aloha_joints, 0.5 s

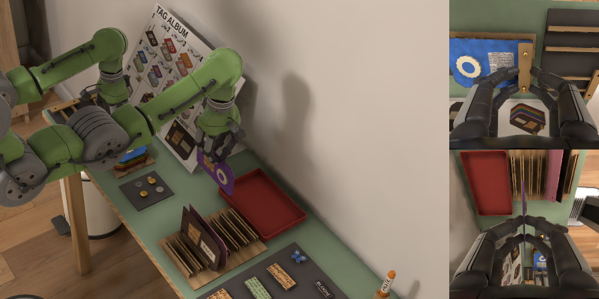R joints -7 17 55 33 132 131 -45, 603 -134 196, 0 0 -100, -100 -7 0, 0, tips 19 -6 146, 18 7 146, -18 7 146, -18 -6 146. L joints 4 3 23 76 45 -127 -45, 503 223 58, 0 0 -100, -7 100 0, 15, tips 18 16 146, 18 -15 146, -18 -15 146, -18 15 146. Torso joints 787. Base. Camera -11 -1001 1239, 43 58 -70, 84 -53 8
[0.062, 0.060, 0.394, 1.318, 0.788, -2.217, -0.777, 0.12, 0.018, 0.016, 0.146, 0.018, -0.015, 0.146, -0.018, -0.015, 0.146, -0.018, 0.015, 0.146, -0.121, 0.289, 0.960, 0.574, 2.304, 2.295, -0.788, 0.00, 0.019, -0.006, 0.146, 0.018, 0.007, 0.146, -0.018, 0.007, 0.146, -0.018, -0.006, 0.146, 0.787, 0.000, 0.000, 0.000]

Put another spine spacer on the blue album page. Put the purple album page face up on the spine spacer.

[0.062, 0.063, 0.382, 1.313, 0.774, -2.194, -0.792, 0.16, 0.018, 0.019, 0.146, 0.018, -0.018, 0.146, -0.018, -0.019, 0.146, -0.018, 0.019, 0.147, -0.121, 0.289, 0.960, 0.574, 2.303, 2.295, -0.788, 0.00, 0.019, 0.007, 0.139, 0.018, -0.011, 0.136, -0.018, -0.012, 0.136, -0.018, 0.011, 0.137, 0.787, 0.000, 0.000, 0.000]
